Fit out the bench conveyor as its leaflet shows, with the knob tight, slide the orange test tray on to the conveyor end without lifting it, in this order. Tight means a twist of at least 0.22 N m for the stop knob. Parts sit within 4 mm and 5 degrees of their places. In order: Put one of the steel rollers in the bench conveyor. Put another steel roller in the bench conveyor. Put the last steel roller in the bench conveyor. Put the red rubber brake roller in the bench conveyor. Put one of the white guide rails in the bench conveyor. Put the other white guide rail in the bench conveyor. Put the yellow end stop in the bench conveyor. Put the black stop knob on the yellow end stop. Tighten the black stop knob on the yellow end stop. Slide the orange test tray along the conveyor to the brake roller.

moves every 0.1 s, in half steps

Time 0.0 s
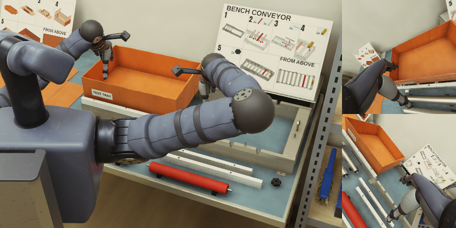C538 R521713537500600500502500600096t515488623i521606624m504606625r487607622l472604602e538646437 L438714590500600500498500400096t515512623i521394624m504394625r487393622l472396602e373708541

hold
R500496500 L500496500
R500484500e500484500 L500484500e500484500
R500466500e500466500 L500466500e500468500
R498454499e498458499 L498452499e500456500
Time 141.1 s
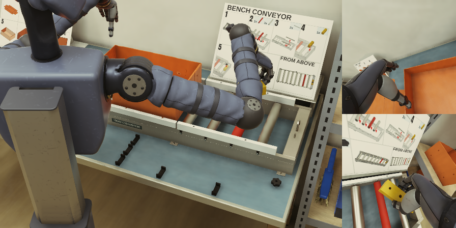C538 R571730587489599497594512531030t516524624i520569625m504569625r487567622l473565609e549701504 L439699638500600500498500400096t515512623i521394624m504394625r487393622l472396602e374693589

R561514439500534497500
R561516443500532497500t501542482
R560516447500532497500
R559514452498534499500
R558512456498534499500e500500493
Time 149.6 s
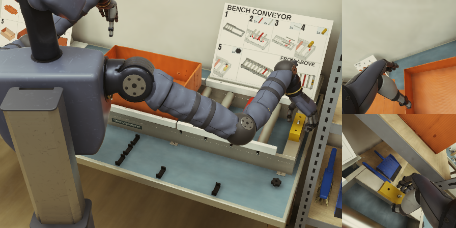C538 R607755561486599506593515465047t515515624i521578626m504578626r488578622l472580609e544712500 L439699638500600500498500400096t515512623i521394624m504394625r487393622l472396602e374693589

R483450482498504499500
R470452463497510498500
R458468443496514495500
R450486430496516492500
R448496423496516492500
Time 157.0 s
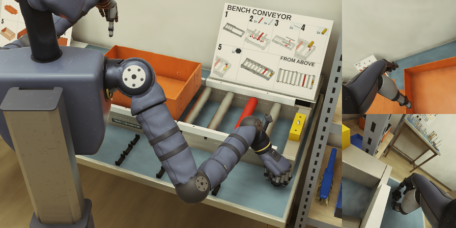C538 R581778512500600500584500445023t516520624i516573625m506544574r490540566l479539559e509730462 L439699638500600500498500400096t515512623i521394624m504394625r487393622l472396602e374693589

R500502500t499497500i499503500m500500501l500500501
hold
Rt499494501i499507501r500500501
Ri500503500
Rt500504500i500496500
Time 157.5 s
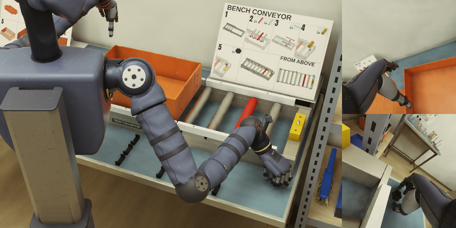C538 R581778512500600500584500445028t515517624i515577625m506544575r490540566l478539560e509730462 L439699638500600500498500400096t515512623i521394624m504394625r487393622l472396602e374693589

Rt500506500
R498502499
Rt500504500i500495500
Rt500504500
R500500500t500504500i500495500
Rt500502500i500498500m500500499
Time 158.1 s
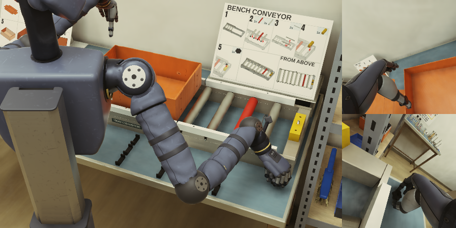C538 R580779512500600500584500445018t515524625i515570626m506544574r490540566l478539560e509730462 L439699638500600500498500400096t515512623i521394624m504394625r487393622l472396602e374693589

Rt501506498i501493498m500500498r500501498l501500498
Rt501511497i501489497m500500497r500500497l501500497
Rt501512497i501488497m500500497r500500497
Rt501513497i501488497m500500497r500500497l501500497
R500498500m500500497r500500497
R500492500t501513497i502487497m500500497r500500497l501500498
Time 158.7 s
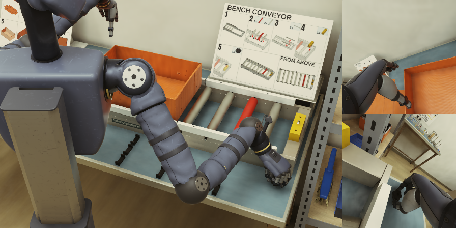C538 R580779512500600500584500445016t515525624i515569625m506544569r490540561l479539556e509730462 L439699638500600500498500400096t515512623i521394624m504394625r487393622l472396602e374693589

R501484498m500500497r500500497l500500498
R501474498m500500497l500500498
R500466500t501514497m500500497r500501497l500500498e509486492
R500454500m500500497l500501498
R501440498
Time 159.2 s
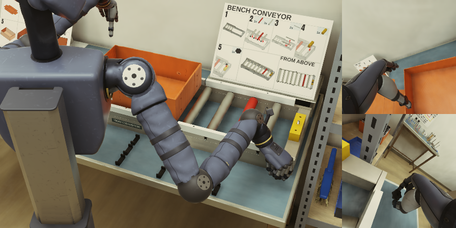C538 R581769512500600500583500445016t515526624i515569625m506544565r491541558l479540552e510728461 L439699638500600500498500400096t515512623i521394624m504394625r487393622l472396602e374693589

R501428498m500501498r499501499l500501499
R502420501
R509418514500498500500e537478508
R517422530500496500500r500501499l500501499
R526440552499494502500
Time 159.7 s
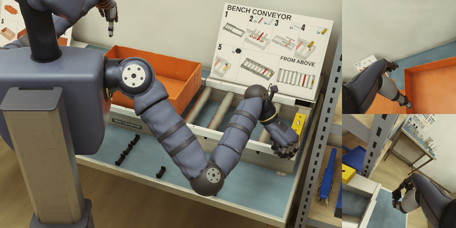C538 R583748516500600500585500447016t515526624i515569625m506545563r490542557l478541551e518723463 L439699638500600500498500400096t515512623i521394624m504394625r487393622l472396602e374693589

R535456569499492502500e566478552
R539466577500492500500
R540470580500492500500
R540478580500492500500e554470561
R540488580501492498500
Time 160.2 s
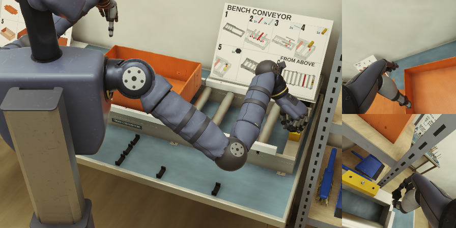C538 R594740538499600499588500453016t515526624i515569625m506545563r490542556l478542551e535716479 L439699638500600500498500400096t515512623i521394624m504394625r487393622l472396602e374693589

R539494577501492498500
R537496573500492500500
R532498564500494500500
R526498552503496500500e524472538
R522498541503496500500
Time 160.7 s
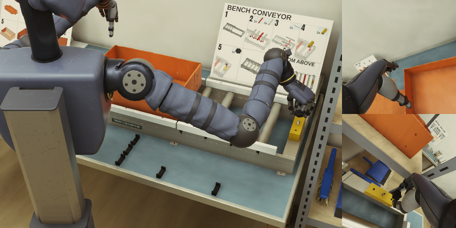C538 R603740555499600500591501458016t515526624i515569625m506545563r490542556l478542551e545708494 L439699638500600500498500400096t515512623i521394624m504394625r487393622l472396602e374693589

R518498533501496498500
R510500523
R506500515
hold
hold
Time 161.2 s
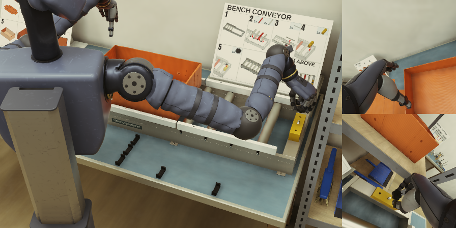C538 R606740560500600500591500460016t515526624i515569625m506545563r490542556l478542551e547705498 L439699638500600500498500400096t515512623i521394624m504394625r487393622l472396602e374693589

hold
hold
R500500500
R500502500
R500504500
R500506500
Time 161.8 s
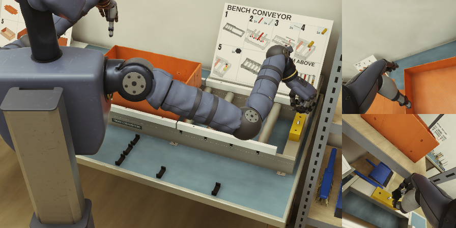C538 R606741560500600500592500460016t515526624i515569625m506545563r490542556l478542551e547705498 L439699638500600500498500400096t515512623i521394624m504394625r487393622l472396602e374693589

R498508499
R498510499
R499510502
R499508502
R498508499
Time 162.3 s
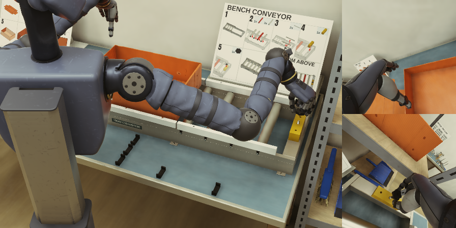C538 R606743560500600500591500460016t515526624i515569625m506545563r490542556l478542551e546706498 L439699638500600500498500400096t515512623i521394624m504394625r487393622l472396602e374693589

R498510499t500513497i502486497r500501499
R498510499
R500508500
R500508500
R500508500
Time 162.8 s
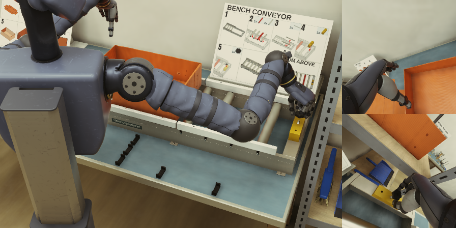C538 R606746560500600500591500460016t514526624i515568625m506545563r490543556l478542551e546707498 L439699638500600500498500400096t515512623i521394624m504394625r487393622l472396602e374693589

R498506499
R498504499
R499504502
R499504502
R500504500
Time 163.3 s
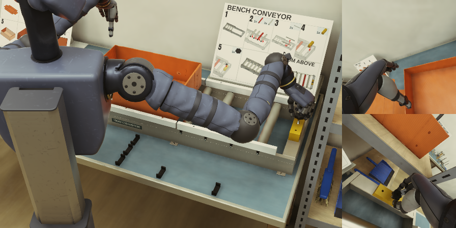C538 R605747560500600500591500460016t514526624i515568625m506545563r490543556l478542551e546708498 L439699638500600500498500400096t515512623i521394624m504394625r487393622l472396602e374693589

R500504500
R500504500
hold
R500504500
R498504499
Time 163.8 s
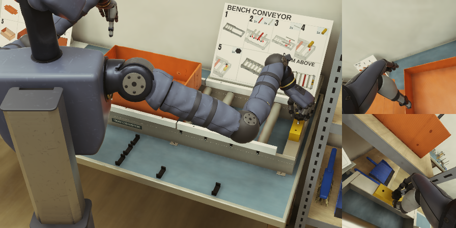C538 R606749560500600500592500460016t514526624i515568625m506545563r490543556l478542551e545708498 L439699638500600500498500400096t515512623i521394624m504394625r487393622l472396602e374693589

R498504499
R500504500
R500504500
R498504499
R498504499
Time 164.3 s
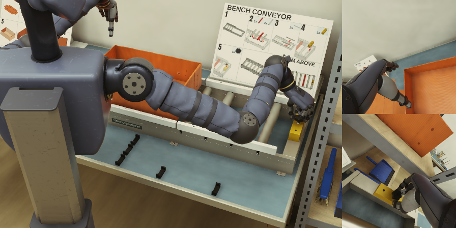C538 R606750560500600500591500460016t514526624i515568625m506545563r490543556l478542551e545709498 L439699638500600500498500400096t515512623i521394624m504394625r487393622l472396602e374693589

R500504500t502513497
R499506502
R499506502
hold
R498504499
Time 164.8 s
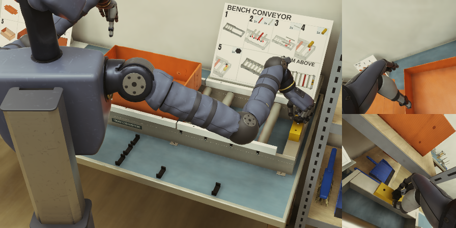C538 R606751560500600500591500460016t514526624i515569625m506545563r490543556l478542551e545709498 L439699638500600500498500400096t515512623i521394624m504394625r487393622l472396602e374693589

R498504499
R499506502
R499498502
hold
hold
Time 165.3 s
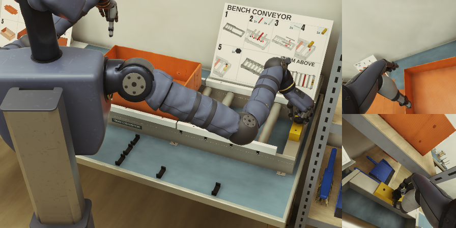C538 R606752560500600500591500460016t514526624i515569626m506545563r490543556l478542551e545709498 L439699638500600500498500400096t515512623i521394624m504394625r487393622l472396602e374693589

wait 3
Rt501508498i501493498m500500501r500500501
Rt500498500i500502500m500500502l500500501
Rt500495500i501505500m500500503r500499502l500499502
Rt495496500i506503500r500499502
Rt488501500i512499500m500500502r500499502l501499502
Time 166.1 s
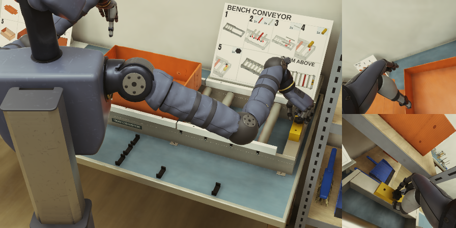C538 R605751560500600500592500460022t513522624i517573626m506545566r490542558l478541552e545709498 L439699638500600500498500400096t515512623i521394624m504394625r487393622l472396602e374693589

R500500500t483506500i516493500m500500502r500500502l501500502
Rt485509500i513491500
Rt494509500i506491500m500500502r500500501
Rt503510500i498491499r500500501l500500501
Rt508511500i493490498
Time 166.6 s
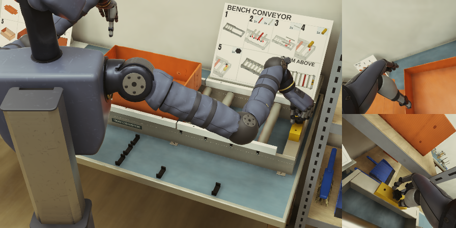C538 R605752560500600500592500460006t496533624i533562626m506545569r490542560l479541554e545709498 L439699638500600500498500400096t515512623i521394624m504394625r487393622l472396602e374693589

Rt509507500r500500501
Rt508505500
Rt509504500i494493498m500500501
Rt510504499i493494497l500500501
Rt512504498i492494497
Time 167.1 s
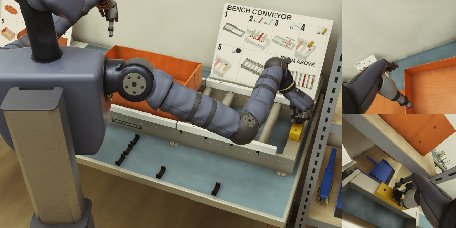C538 R606751560500600500592500460008t501531625i529564626m506545570r490542561l478541555e545709498 L439699638500600500498500400096t515512623i521394624m504394625r487393622l472396602e374693589

Rt512505498i491494497
Rt512506498i491493498
Rt511508498i492491498r500500501
Rt510510498
Rt505500500i497500500
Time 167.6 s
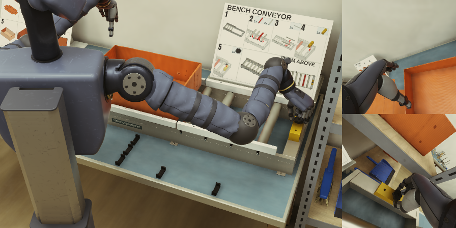C538 R606752560500600500592500460016t514526625i516569626m506545570r490542562l478541556e545709498 L439699638500600500498500400096t515512623i521394624m504394625r487393622l472396602e374693589

Rt502497499i498502499
Rt501496499i499504499
Rt498497499i502503499
Rt490499500i509500500
Rt483504500i515495500
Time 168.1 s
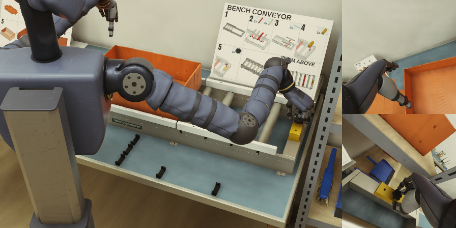C538 R605752560500600500591500460022t512522624i518573625m506545570r490542562l478541556e545709498 L439699638500600500498500400096t515512623i521394624m504394625r487393622l472396602e374693589

Rt482509500i517491500
Rt489510500i510491500
Rt499510500i502491500
Rt507511500i495490499
Rt509510499i493490497
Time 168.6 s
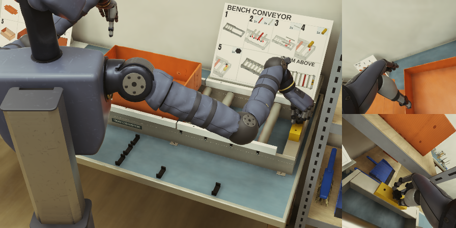C538 R606751560500600500591500460004t497534624i533562626m506545570r490542562l478541556e545709498 L439699638500600500498500400096t515512623i521394624m504394625r487393622l472396602e374693589

Rt508505500i494493498
Rt509504500i494493498
Rt510504500i494494498
Rt511504499i493494497
Rt512505498i492494497
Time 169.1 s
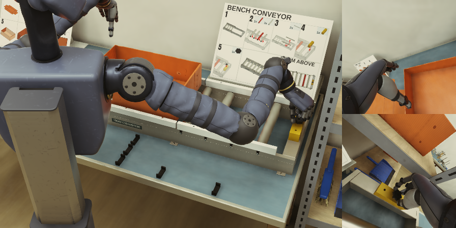C538 R606752560500600500592500460009t502531625i528565626m506545570r490542562l478541556e545709498 L439699638500600500498500400096t515512623i521394624m504394625r487393622l472396602e374693589

Rt513505498i491493497
Rt513507497i492492497
Rt511509498i493491498
Rt509510498
Rt503498500i497501500
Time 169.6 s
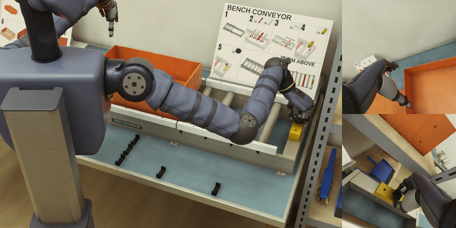C538 R605752560500600500592500460016t514526625i515569626m506545570r490542562l478541556e545709498 L439699638500600500498500400096t515512623i521394624m504394625r487393622l472396602e374693589

Rt502496500i499504500
Rt500496499
Rt493498500i506502500
Rt485502500i514497500
Rt482507500i518493500
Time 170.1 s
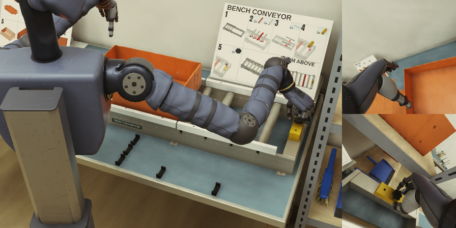C538 R605751560500600500592500460021t508522624i521573626m506545570r490542562l478541556e545709498 L439699638500600500498500400096t515512623i521394624m504394625r487393622l472396602e374693589

Rt486510499i513490499
Rt495510500i505491499
Rt503510500i497490499
Rt508511500i493490498
Rt509506500i494492498
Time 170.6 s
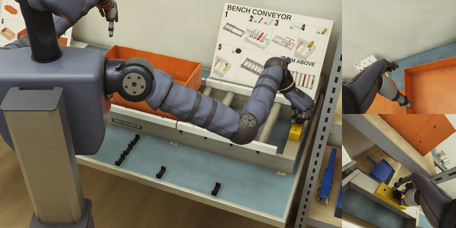C538 R606751560500600500591500460004t498534624i532562626m506545570r490542562l478541556e545709498 L439699638500600500498500400096t515512623i521394624m504394625r487393622l472396602e374693589

Ri495493498
Rt510504500i494494498
Rt511504499i493494497
Rt512504498i492494497
Rt512505498i491493497
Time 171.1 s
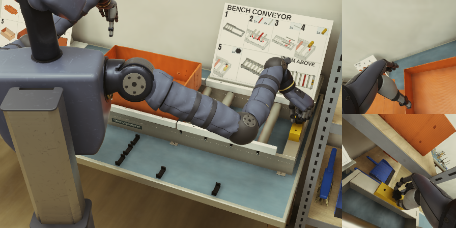C538 R606752560500600500592500460010t503530624i526566626m506545570r490542562l478541556e545709498 L439699638500600500498500400096t515512623i521394624m504394625r487393622l472396602e374693589

Rt512506498i491492498
Rt512508498i493491498
Rt510510497i496490497
Rt505499499i497500499
Rt502497500i498503500
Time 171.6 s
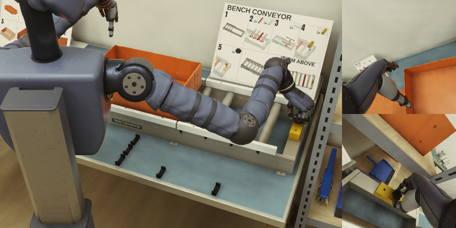C538 R606752560500600500592500460017t515525624i515570626m506545570r490542562l478541556e545709498 L439699638500600500498500400096t515512623i521394624m504394625r487393622l472396602e374693589

Rt501496500i499504500
Rt496497500i503503500
Rt488500500i510499500
Rt482505500i516494500
Rt483509500i516491500
